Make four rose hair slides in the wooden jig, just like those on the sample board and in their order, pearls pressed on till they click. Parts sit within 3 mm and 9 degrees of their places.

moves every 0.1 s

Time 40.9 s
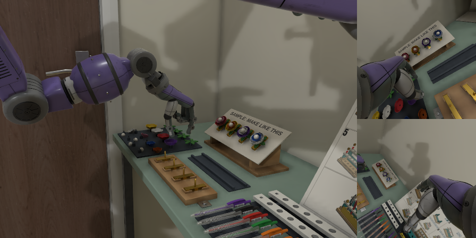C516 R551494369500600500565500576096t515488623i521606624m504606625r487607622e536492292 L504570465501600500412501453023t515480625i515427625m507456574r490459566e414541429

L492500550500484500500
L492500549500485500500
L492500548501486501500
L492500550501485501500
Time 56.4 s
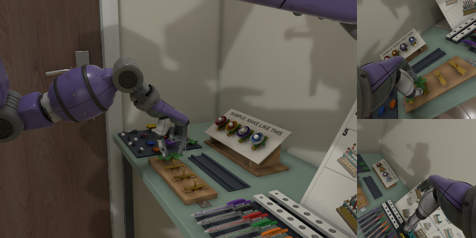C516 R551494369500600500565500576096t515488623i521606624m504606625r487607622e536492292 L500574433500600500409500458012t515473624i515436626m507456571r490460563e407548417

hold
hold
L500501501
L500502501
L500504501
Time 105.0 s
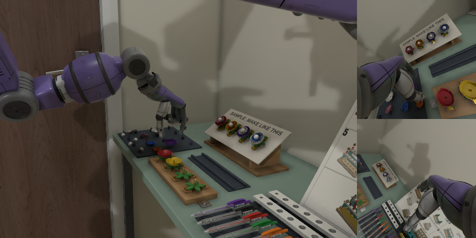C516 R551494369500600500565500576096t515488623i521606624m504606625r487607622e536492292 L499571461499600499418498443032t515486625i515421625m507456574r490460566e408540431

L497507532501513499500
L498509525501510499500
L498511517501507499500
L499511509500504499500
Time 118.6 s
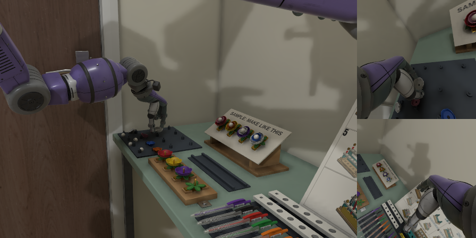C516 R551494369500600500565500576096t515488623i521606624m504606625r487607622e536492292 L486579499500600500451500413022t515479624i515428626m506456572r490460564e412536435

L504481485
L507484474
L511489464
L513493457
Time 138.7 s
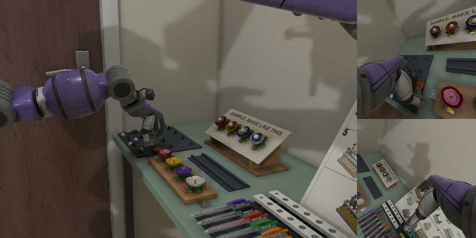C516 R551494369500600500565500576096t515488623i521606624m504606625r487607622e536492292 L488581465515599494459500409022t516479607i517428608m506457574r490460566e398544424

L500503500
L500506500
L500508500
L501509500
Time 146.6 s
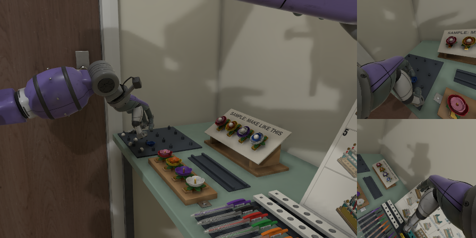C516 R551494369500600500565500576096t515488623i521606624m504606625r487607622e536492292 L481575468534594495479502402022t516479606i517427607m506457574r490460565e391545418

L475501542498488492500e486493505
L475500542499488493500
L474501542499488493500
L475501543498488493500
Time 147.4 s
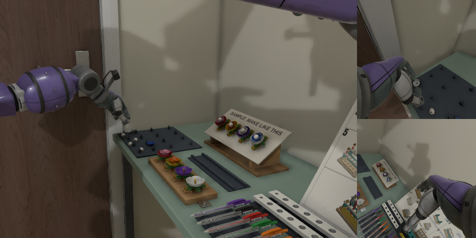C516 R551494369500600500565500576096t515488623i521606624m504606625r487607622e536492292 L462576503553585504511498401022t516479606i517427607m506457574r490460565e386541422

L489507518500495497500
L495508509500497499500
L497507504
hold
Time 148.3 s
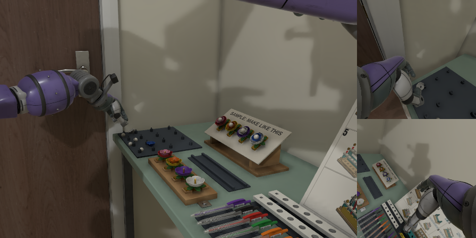C516 R551494369500600500565500576096t515488623i521606624m504606625r487607622e536492292 L460578506554584507515499401020t516479606i517430607m506457574r490460565e387542422

L503512502499500499500
L504513502i498495500e503500501
L505513501
L504511501
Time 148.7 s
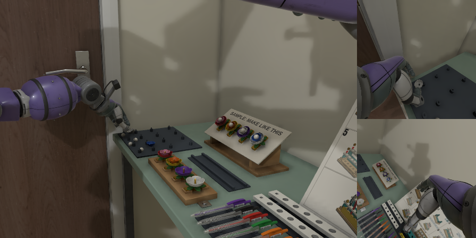C516 R551494369500600500565500576096t515488623i521606624m504606625r487607622e536492292 L462583507555583507515499401023t516479606i516425608m506457574r490460565e389542422

L503509500i499499499
L503505500500500500500
L502503500i500502499
Li500503500
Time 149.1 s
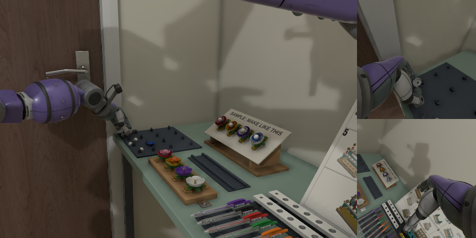C516 R551494369500600500565500576096t515488623i521606624m504606625r487607622e536492292 L463586507555584507515499401023t516479606i516425607m506457574r490460565e391543422

hold
hold
hold
Lt501496500i501505500
hold
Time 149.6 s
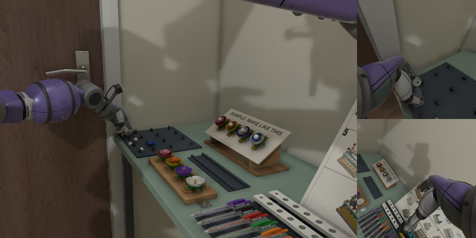C516 R551494369500600500565500576096t515488623i521606624m504606625r487607622e536492292 L463586507555584507515499401021t516478606i517427608m506457574r490460565e391543421

Li501505500
Lt500498500i500505500
Lt500498500i500505500
Lt500498500i500505500
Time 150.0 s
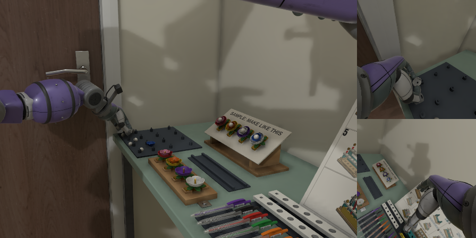C516 R551494369500600500565500576096t515488623i521606624m504606625r487607622e536492292 L463586507555584507515499401013t517474606i518435608m506457574r490460565e391543421

Lt500497500i500505500
Lt500496500i500505500
Lt500499499i500501499m500500499
Lm500500498r500500499
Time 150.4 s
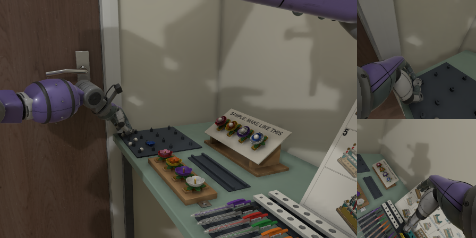C516 R551494369500600500565500576096t515488623i521606624m504606625r487607622e536492292 L463586507555583507515499401010t517472607i518438609m506457574r490460565e391543421

Lt500500499m500500497r500500498
hold
hold
hold
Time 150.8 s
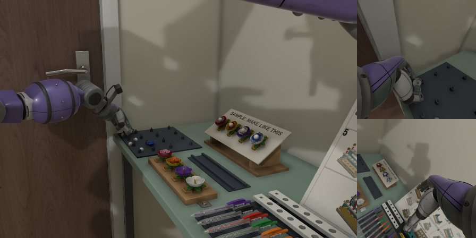C516 R551494369500600500565500576096t515488623i521606624m504606625r487607622e536492292 L463586507555584507515499401011t517473606i518437608m506457571r490460564e391543421

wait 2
L500499500
L500498500t500499500i500502500m500500499r500500499
L500495500
L500491500
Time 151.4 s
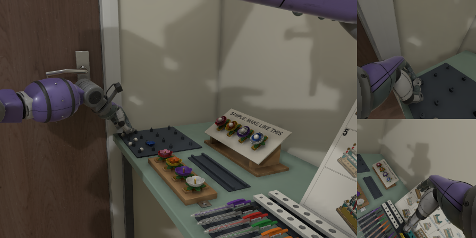C516 R551494369500600500565500576096t515488623i521606624m504606625r487607622e536492292 L463585507555584507515499401010t517472606i518437608m506457570r490460563e391543422

L500490500
L500492500
L500495500
hold
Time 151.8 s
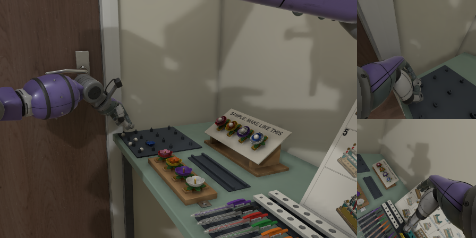C516 R551494369500600500565500576096t515488623i521606624m504606625r487607622e536492292 L463582507555584507515499401010t517472607i518437608m506457570r490460563e390542422

hold
hold
L501495498
L502490495500500501500
L506487488500500502500
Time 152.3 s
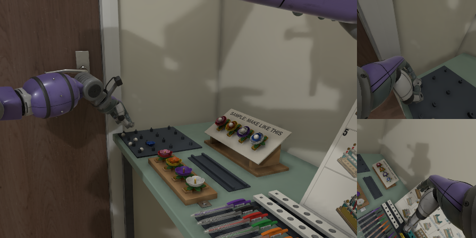C516 R551494369500600500565500576096t515488623i521606624m504606625r487607622e536492292 L463580506554584507515499401010t517472607i518437608m506457570r490460563e390542422

L511487480499500504500
L516489470499501506500
L520492463499501506500
L522496457499500507500e511509487
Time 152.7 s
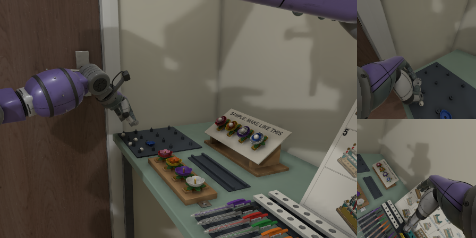C516 R551494369500600500565500576096t515488623i521606624m504606625r487607622e536492292 L469575494548588506515499401010t517472607i518437608m506457570r490460563e392545418

L524498455499500508500e514509487
L525499454499500508500e518509486
L524499454499500508500
L524500454499500508500
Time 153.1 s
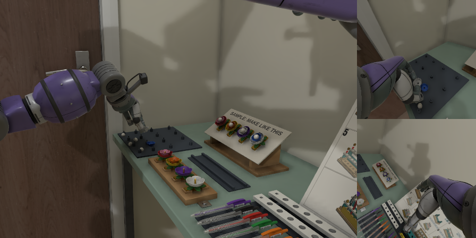C516 R551494369500600500565500576096t515488623i521606624m504606625r487607622e536492292 L479575474537593506515500401010t517472607i518437608m506457570r490460563e399549411

L524500454499501508500
L524500454499501508500
L524500455499500508500e526504489
L525500453499500508500e526501498
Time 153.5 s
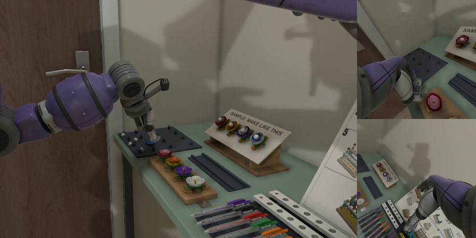C516 R551494369500600500565500576096t515488623i521606624m504606625r487607622e536492292 L488575454526596505515501401010t517472607i518437608m506457570r490460563e410552405

L524500454499500508500e527500497
L524500455498500508500e531500488
L524500455498500508500e533499482
L522500459499501507500e530498482
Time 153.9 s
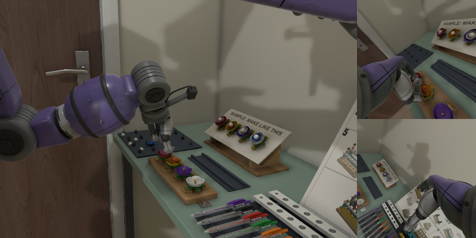C516 R551494369500600500565500576096t515488623i521606624m504606625r487607622e536492292 L498575434515599504515501401010t517472607i518437608m506457570r490460563e423552400

L519501463499501506500e526497483
L516501469499500505500e522496486
L512501478499500504500
L507503486
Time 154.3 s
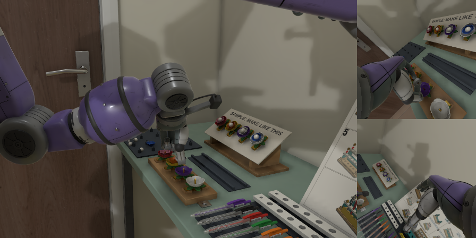C516 R551494369500600500565500576096t515488623i521606624m504606625r487607622e536492292 L505575420507600503514502401010t517472607i518437608m506457570r490460563e433550394

L503505494e503499502
hold
L500501500
hold
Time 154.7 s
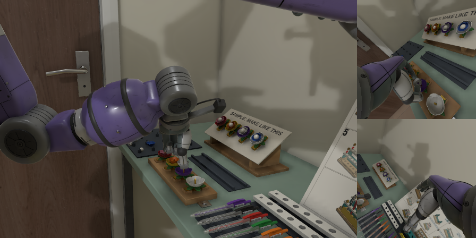C516 R551494370500600500565500576096t515488623i521606624m504606625r487607622e536492292 L505576419507600502514501401010t517472607i518437608m506457570r490460563e433550394

hold
L500501501500501500500
L500502501500503500500
L500503500500503500500
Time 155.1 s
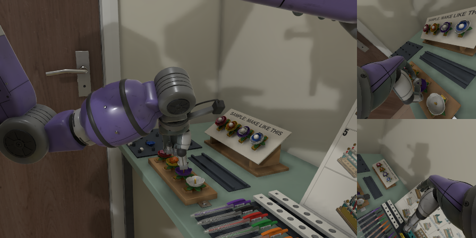C516 R551494369500600500565500576096t515488623i521606624m504606625r487607622e536492292 L505577419507600502512501401010t517472607i518437608m506457570r490460563e432550395

L500504500500502500500
L500505500
L500505500
L500504499
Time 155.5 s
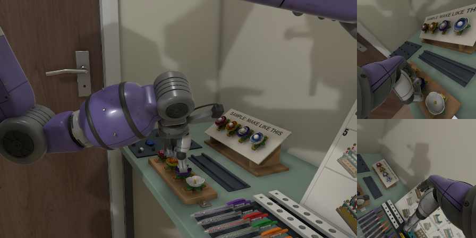C516 R551494369500600500565500576096t515488623i521606624m504606625r487607622e536492292 L505579419507600502510501401010t517472607i518437608m506457570r490460563e432550395

L500504499
L500503500
L500502500
hold
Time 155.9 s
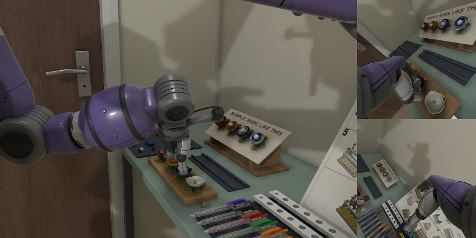C516 R551494369500600500565500576096t515488623i521606624m504606625r487607622e536492292 L505580419507600502510501401010t517472607i518437608m506457570r490460563e431551395

hold
hold
Li500501499
Li500501500
Lt500501500i500499500
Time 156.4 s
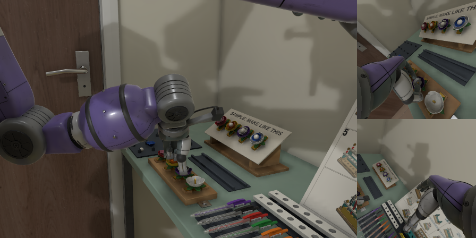C516 R551494369500600500565500576096t515488623i521606624m504606625r487607622e536492292 L505580419507600502510501401010t518472606i518437608m506457570r490460563e431551395

Lt500502500i500498500
Lt500503500i500497500
Lt499508501i499491499m500500502r500500502
Lt499505500m500500503
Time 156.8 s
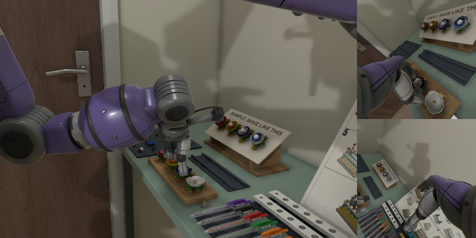C516 R551494369500600500565500576096t515488623i521606624m504606625r487607622e536492292 L505580419507600502510501401020t517479607i517431608m506457571r490460564e431551395

Lt499502500m500500503r500500502
Lr500500502
hold
L500497501m500500501
L499492502500501500500
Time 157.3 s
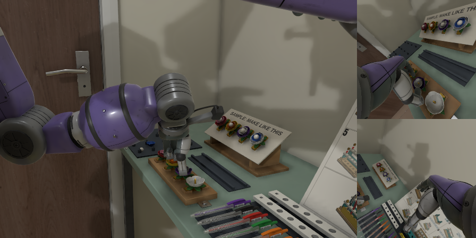C516 R551494369500600500565500576096t515488623i521606624m504606625r487607622e536492292 L505579419507600502510501401022t516479607i517427607m506457574r490460566e431551395

L497489506500504499500
L495491512500508499500
L492494519500512500500
L490496524499515499500
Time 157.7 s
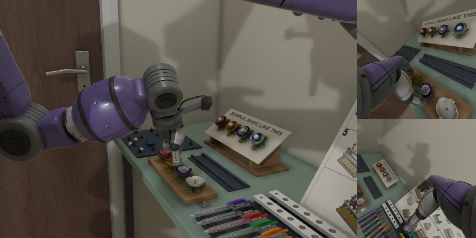C516 R551494369500600500565500576096t515488623i521606624m504606625r487607622e536492292 L503575425508600501496501400022t516479607i517427607m506457574r490460566e427551400

L489497528499517499500e472499529
L488498530499518499500e470496531
L488499531499518499500e469494530
L488499530499518498500
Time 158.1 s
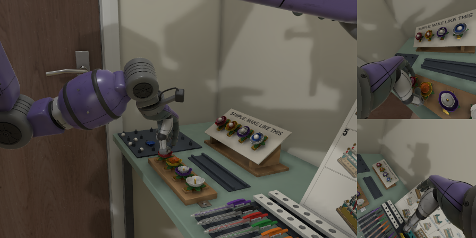C516 R551494369500600500565500576096t515488623i521606624m504606625r487607622e536492292 L498575438509600497470500405022t516479607i517427607m506457574r490460566e415549412

L488500530499518499500
L488500531499519499500
L487500531499519499500
L487500531499518498500
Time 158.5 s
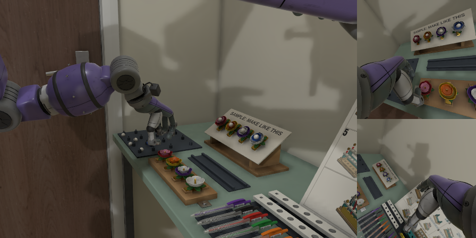C516 R551494369500600500565500576096t515488623i521606624m504606625r487607622e536492292 L493575451509599493444499417022t516479607i517427607m506457574r490460566e403544424

L487500531499518498500
L488501530499518499500
L488501530499519499500
L488501531499519498500
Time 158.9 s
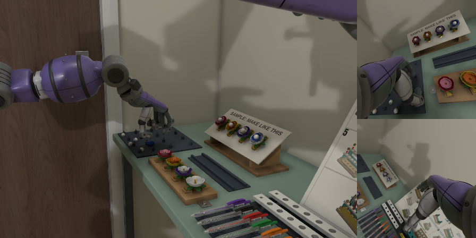C516 R551494369500600500565500576096t515488623i521606624m504606625r487607622e536492292 L488575464508599489423499436022t516479607i517427607m506457574r490460566e393535435

L488503530499518498500
L489504528499516499500
L490506525499514499500
L492508520499512499500
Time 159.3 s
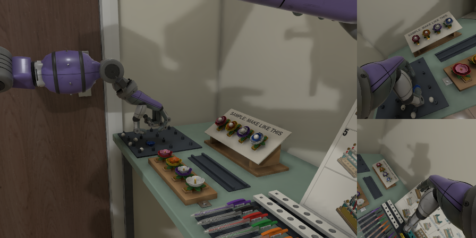C516 R551494369500600500565500576096t515488623i521606624m504606625r487607622e536492292 L483577475507599486411500455022t516479607i517427607m506457574r490460566e389526443

L495509513500509499500
L497510507
L499509503500502500500
hold
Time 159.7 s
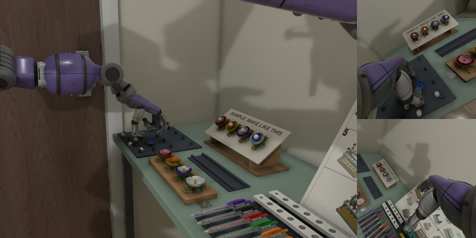C516 R551494369500600500565500576096t515488623i521606624m504606625r487607622e536492292 L482581478506599486408500461022t516479607i517427607m506457574r490460566e390525444

hold
hold
L500504499
L500507499
L500509500
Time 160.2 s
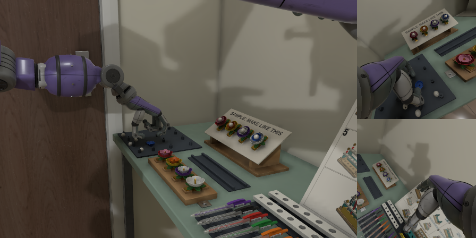C516 R551494369500600500565500576096t515488623i521606624m504606625r487607622e536492292 L482582478506599486408500461022t516479607i517427607m506457574r490460566e391526443

L500509500
L500508500
L500506500
L500505500
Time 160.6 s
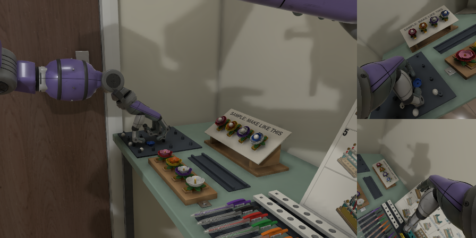C516 R551494369500600500565500576096t515488623i521606624m504606625r487607622e536492292 L482586478506599486408500461022t516479607i517427607m506457574r490460566e392527442

L500503500
hold
hold
Lt501497499i500503500
Lt501495499i501505500
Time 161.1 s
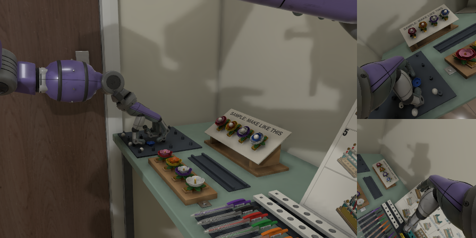C516 R551494369500600500565500576096t515488623i521606624m504606625r487607622e536492292 L482586478506599486408500461021t516478607i517428607m506457574r490460566e392527442

Lt501495500
Li500505500
Li500505500
Lt500499500i500505500
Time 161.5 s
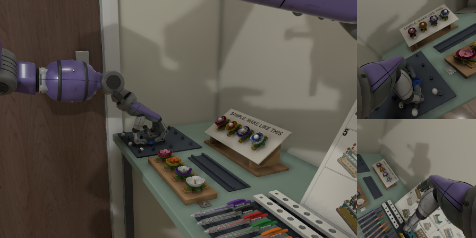C516 R551494369500600500565500576096t515488623i521606624m504606625r487607622e536492292 L482586478506599486408500461012t517473607i517435607m506457574r490460566e392527442

Lt500498500i500505500
Lt500497500i500505500
L500501500t500499499i500501499m500500499r500500499
Lm500500498r500500498
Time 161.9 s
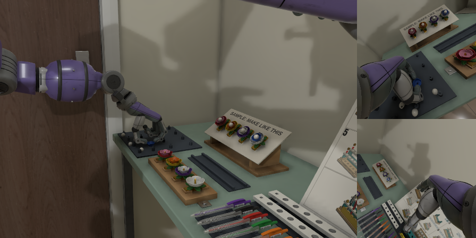C516 R551494369500600500565500576096t515488623i521606624m504606625r487607622e536492292 L482586478506599486408500461010t517473607i518437608m506457574r490460566e392527442

Lm500500498r500500497
Lm500500498
hold
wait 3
L500500500
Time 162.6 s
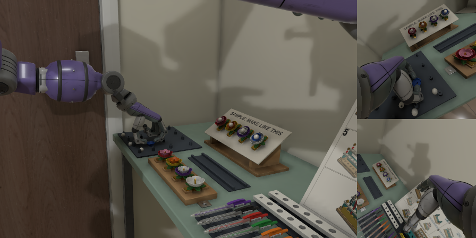C516 R551494369500600500565500576096t515488623i521606624m504606625r487607622e536492292 L482586478506599486408500461011t517472606i518437607m507457571r490460563e392527442

L500497500
L500492500
L502485497
L504480493
